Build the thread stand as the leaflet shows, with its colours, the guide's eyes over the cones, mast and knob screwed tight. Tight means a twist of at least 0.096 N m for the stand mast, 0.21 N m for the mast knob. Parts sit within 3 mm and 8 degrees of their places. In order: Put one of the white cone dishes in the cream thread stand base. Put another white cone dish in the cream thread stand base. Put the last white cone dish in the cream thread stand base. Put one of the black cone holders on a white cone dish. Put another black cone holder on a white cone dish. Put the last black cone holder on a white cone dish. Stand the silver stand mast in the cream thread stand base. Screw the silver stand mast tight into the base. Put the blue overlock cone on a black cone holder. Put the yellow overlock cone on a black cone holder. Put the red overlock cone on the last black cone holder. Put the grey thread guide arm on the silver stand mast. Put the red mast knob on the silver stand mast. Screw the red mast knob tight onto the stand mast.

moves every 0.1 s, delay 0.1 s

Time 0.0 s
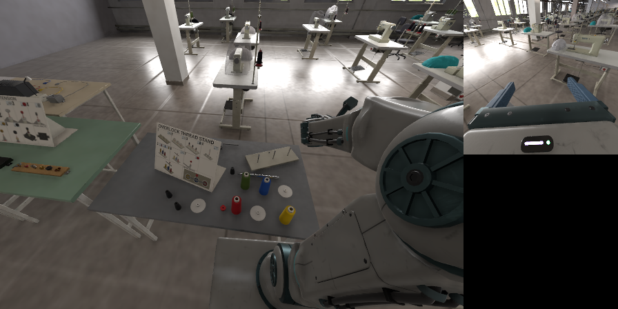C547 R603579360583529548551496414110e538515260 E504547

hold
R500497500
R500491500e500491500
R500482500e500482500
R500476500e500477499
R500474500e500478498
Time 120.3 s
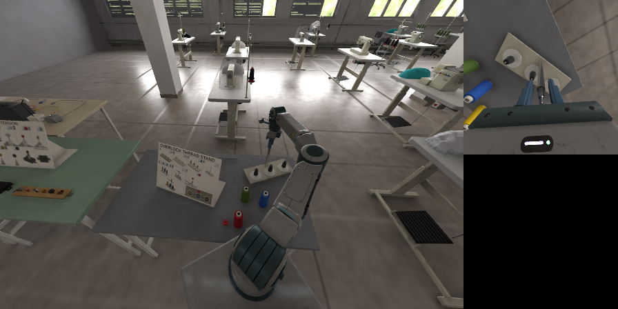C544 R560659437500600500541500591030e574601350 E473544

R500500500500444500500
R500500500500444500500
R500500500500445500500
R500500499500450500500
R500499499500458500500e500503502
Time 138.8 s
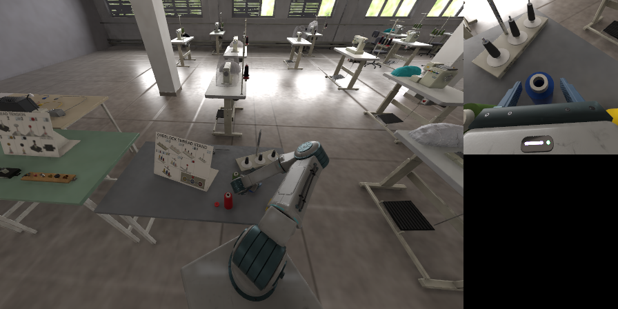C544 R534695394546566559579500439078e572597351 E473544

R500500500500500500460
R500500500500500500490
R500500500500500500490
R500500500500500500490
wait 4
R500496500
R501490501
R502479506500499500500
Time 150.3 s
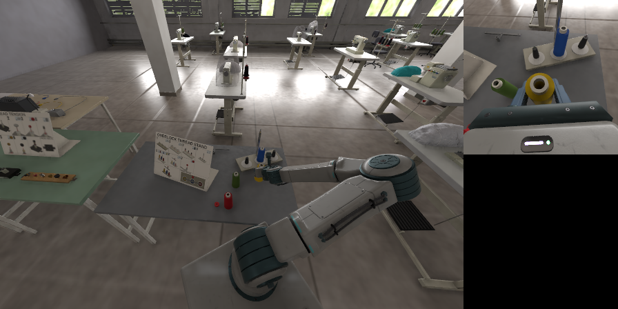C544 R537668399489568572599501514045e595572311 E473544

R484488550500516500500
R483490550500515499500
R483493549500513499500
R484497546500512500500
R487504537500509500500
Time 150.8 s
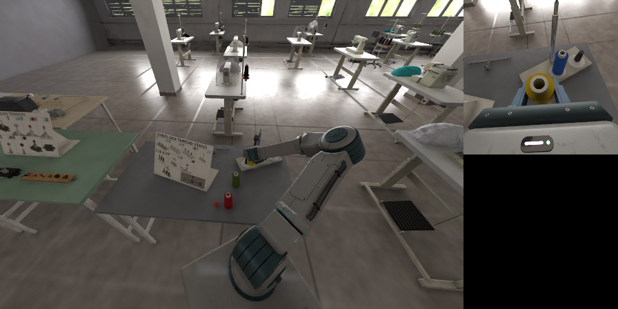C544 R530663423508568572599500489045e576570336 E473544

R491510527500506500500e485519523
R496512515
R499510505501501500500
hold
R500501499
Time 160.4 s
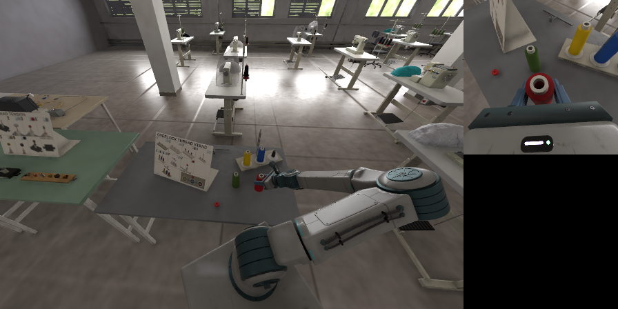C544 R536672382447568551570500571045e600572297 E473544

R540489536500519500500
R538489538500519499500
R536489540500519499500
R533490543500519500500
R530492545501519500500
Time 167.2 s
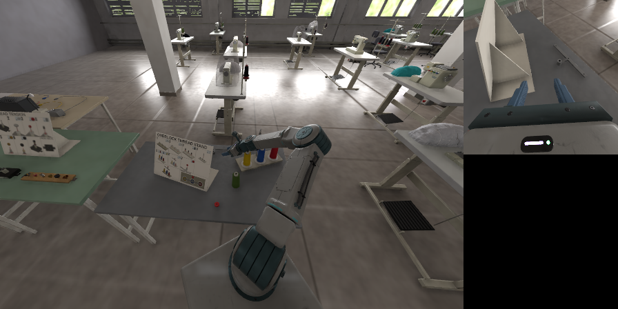C544 R485670434432564536548501588054e565579350 E473544

R467539521501485500500e467550531
R469538522500487501500e464550526
R473535520500489501500
R479530516501493500500
R486520511501496500500
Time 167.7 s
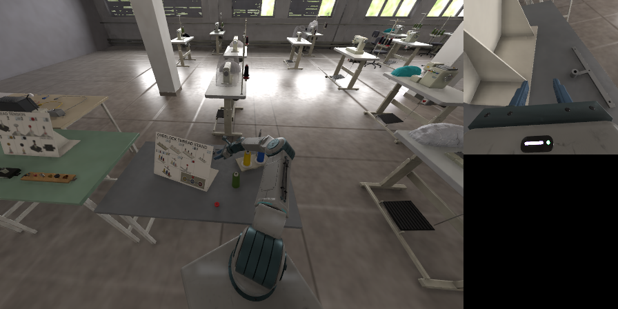C544 R469690444425563518524501597050e547604365 E473544

R492510506
R497504503
hold
hold
hold
B504500499
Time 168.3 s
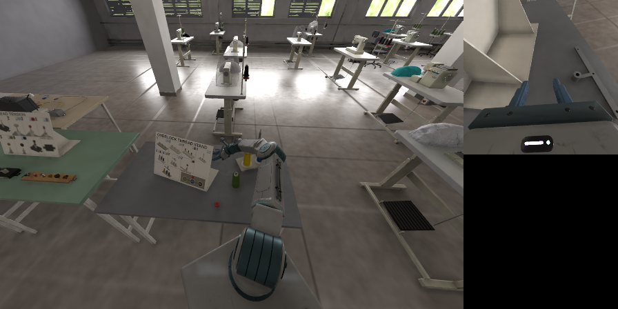C544 R466694447424563517522500598050e540612368 E473544

B517500495
B533500491
B545499487
B549499486
B545499487
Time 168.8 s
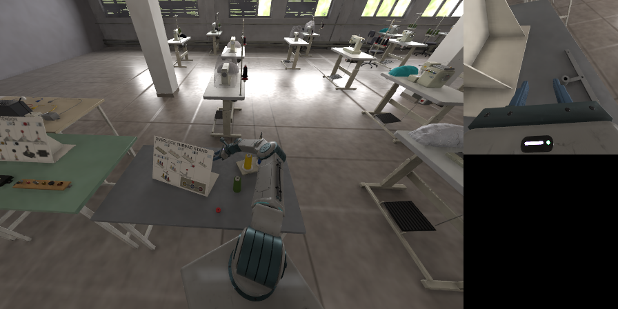C544 R466694447424563517522500598050e541612367 E473544

B533500492
B515500497
hold
hold
hold
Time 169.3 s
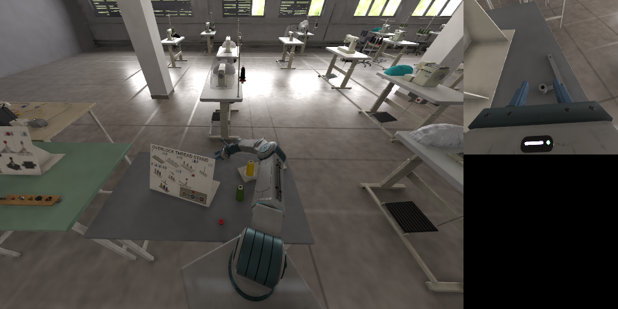C544 R466694447424563517522500598050e540612368 E473544

hold
hold
hold
hold
R499504501
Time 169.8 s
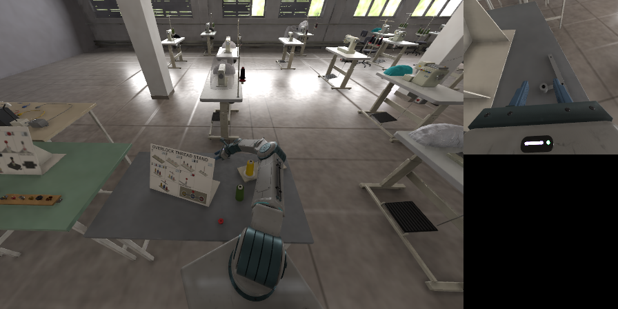C544 R466694447424563517522500598050e540612368 E473544

R498509502
R496516503
R494521505
R492522504
R492521503
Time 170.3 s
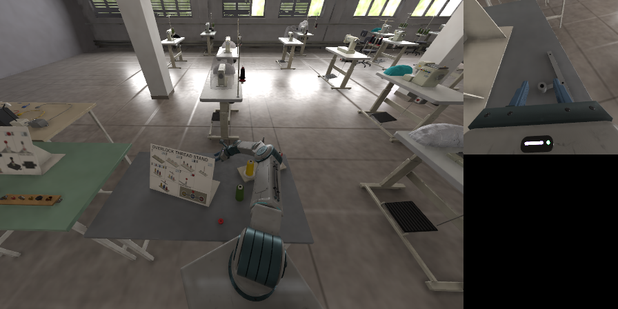C544 R464700448424563517522500598050e537618368 E473544

R494516502
R496510502
R497505501
R498503500
hold
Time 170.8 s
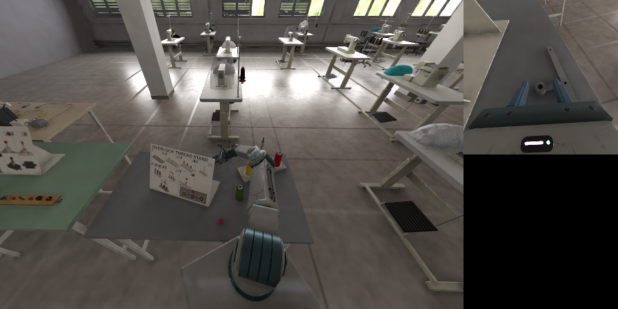C544 R461707449424563517522500598050e531625369 E473544

hold
R500500500500500500460
R500500500500500500460
R500500500500500500460
R500500500500500500479
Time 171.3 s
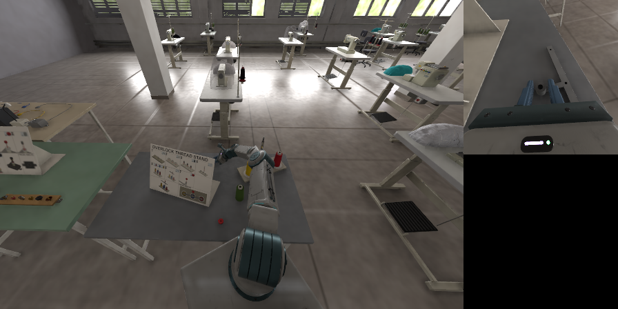C544 R461708449424563517522500598021e531625369 E473544

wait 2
R500495500
R500488500500501500500
R501474501500505500500
R501462502500510500500
R501452504500517500500
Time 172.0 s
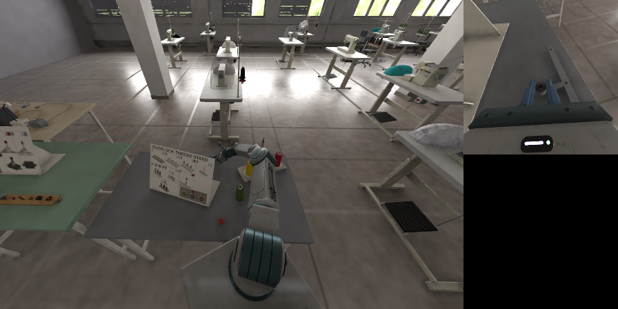C544 R461703449425563519525500597020e534620369 E473544

R501449504500524500500
R504449504500529500500
R508452503500531500500
R514456503500531500500
R520460502500531500500
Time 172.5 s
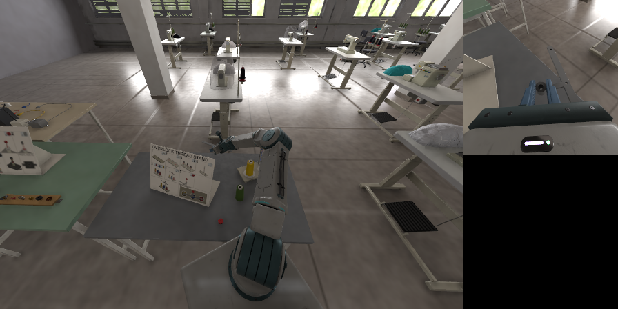C544 R463677452441563550564500577020e541589365 E473544

R526464501500532500500e484451485
R530468500500532500500e478454484
R532471499500532500500
R534474499500532499500
R536476498500532499500
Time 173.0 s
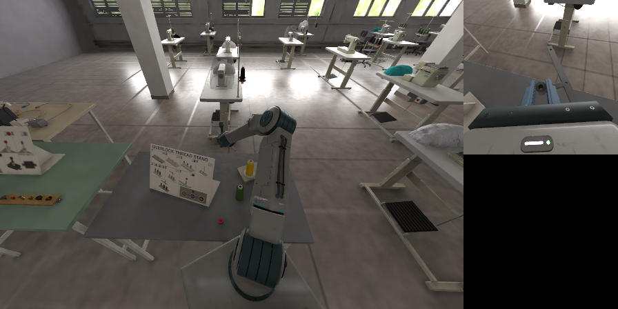C544 R477658452477563574596501528020e533564357 E473544

R537478497500532499500
R538479496500532500500
R539480495500532500500
R540481494500532500500
R540481494500532499500
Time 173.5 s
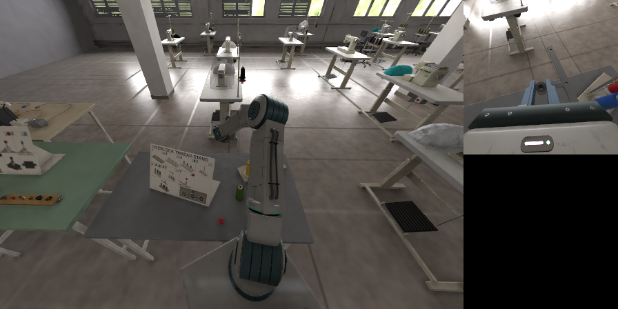C544 R497646449523563575596501471020e523553351 E473544

R540481493499532500500e495501502
R542481493499532500500e499504504
R545480492500532500500e500506505
R545480491500532500500e500508506
R544483491500531500500e502511508
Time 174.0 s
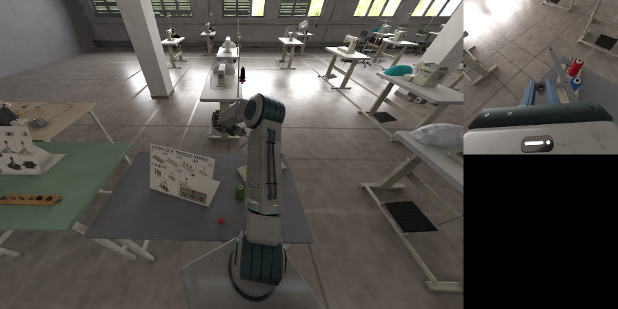C544 R520636445560563549563500422020e521553351 E473544

R542489491500529500500
R532502493500523499500
R519513496500516499500
R507515498500508500500
R502511500500503500500
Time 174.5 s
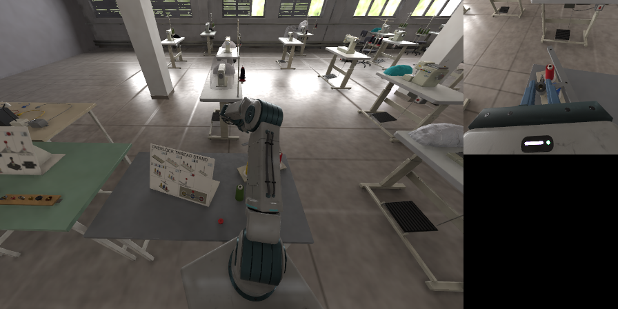C544 R538634440576563517522500402020e522560356 E473544

R501505500
hold
R499500500
hold
hold
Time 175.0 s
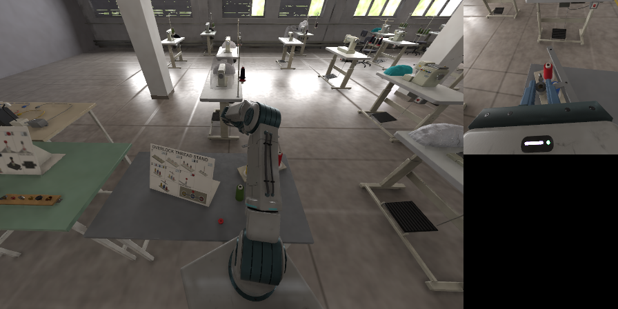C544 R538637440576563515519500402020e522562357 E473544

hold
R505500501
R511500502
R519501504
R524502506
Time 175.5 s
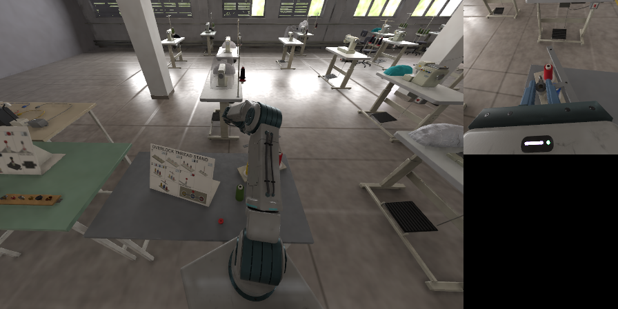C544 R541637441576563515519500402020e523562357 E473544

R524503505
R519505504
R512506502
R505508501
R501509500
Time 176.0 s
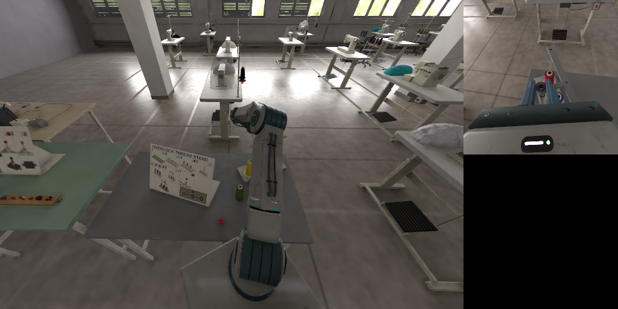C544 R551639443576563515519500402020e527564357 E473544

R500509500
R500508500
R500507500
R500505500
R500504500
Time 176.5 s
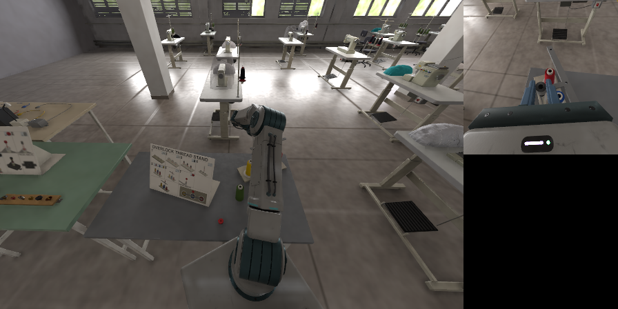C544 R551644443576563515519500402020e527566359 E473544

hold
hold
hold
R500503500
R500507500
R500510500
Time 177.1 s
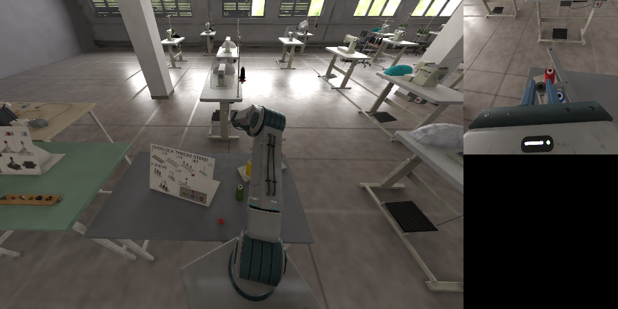C544 R551645443576563515519500402020e527567359 E473544

R500510500
R500507500
R500504500
R500502500
R500501500500500500526
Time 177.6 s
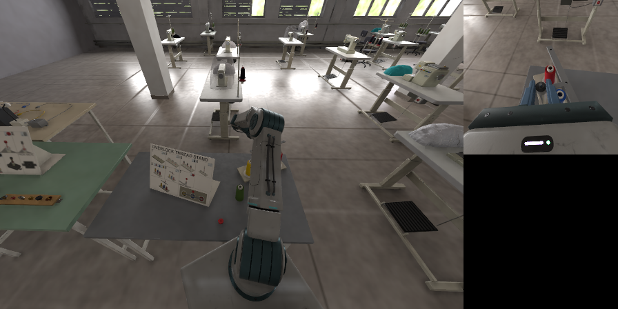C544 R551649443576563515519500402020e527569360 E473544

hold
hold
hold
hold
hold
R497495499
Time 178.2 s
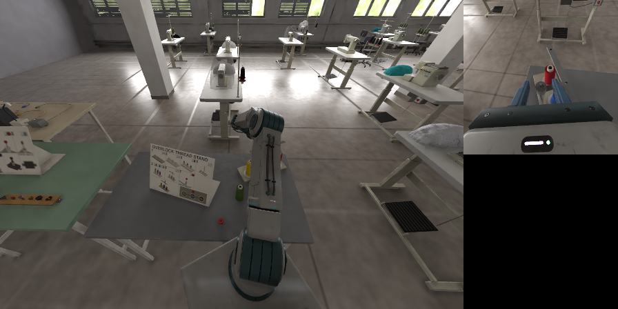C544 R551649443576563515519500402046e527569360 E473544

R494490497
R486483492
R478479485500498502500
R472484474499495504500e501469481
R470495463498493506505e505466477
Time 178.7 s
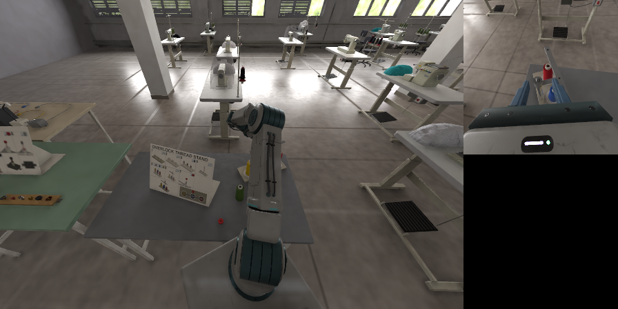C544 R544642438575564517522501402046e525563357 E473544

R471506457497490507500e505467475
R470511454497488508500e505468474
R471513452496488509500e506471473
R470512452496487510500e505473473
R470512452495486511500e505475473
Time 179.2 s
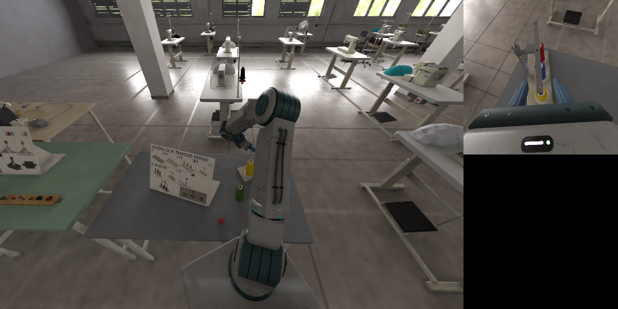C544 R528646415561575527541500409051e527546344 E473544

R470510452493485511500e505477473
R471509452492485510500e504480474
R471509453492484510504e503482475
R471510453492484510500e502485478
R472512454492485509500e502488482
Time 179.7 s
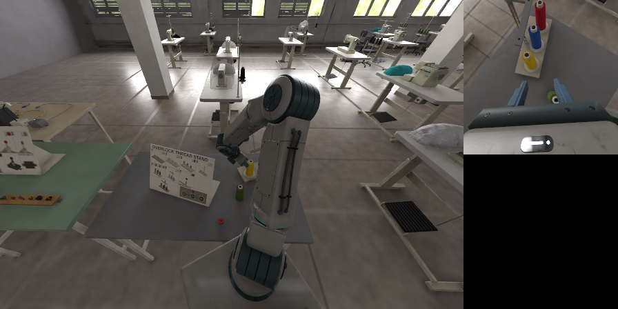C544 R513651390538587531565500424055e529534330 E473544

R472515454491485509500
R472518455490485508500
R473522456490484508500
R474527456490484507500
R476533458490485507503e504516523
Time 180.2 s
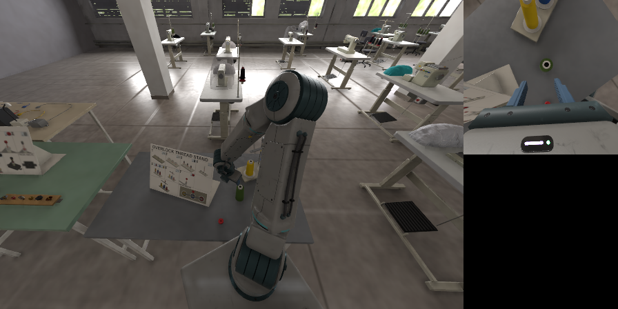C544 R498660366516596524583500445055e529530325 E473544

R477537461489486506500
R479541464489486505495
R481543466490486504500e496538543
R482544467491488503500e496545545
R485544471492490503500
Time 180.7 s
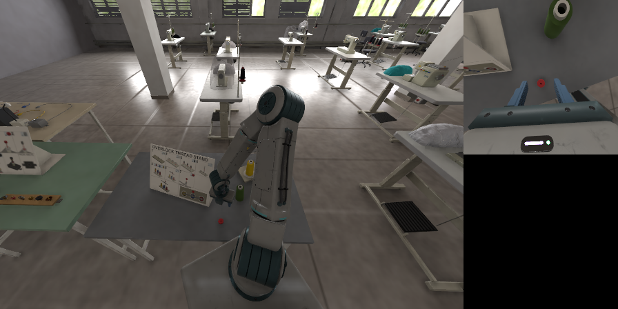C544 R487681346503600508595499468054e529544342 E473544

R488541478494492502500
R492535485496494501500
R496525492498497501500
R499515497
hold
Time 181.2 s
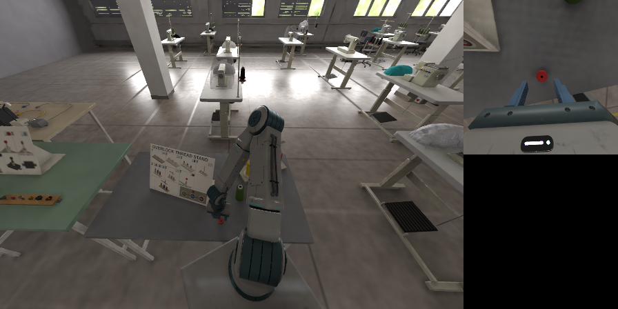C544 R482699337500600500598500479054e526567359 E473544

R499501500500499500500
R500500500
R500500500500500500500
hold
hold
R501505500
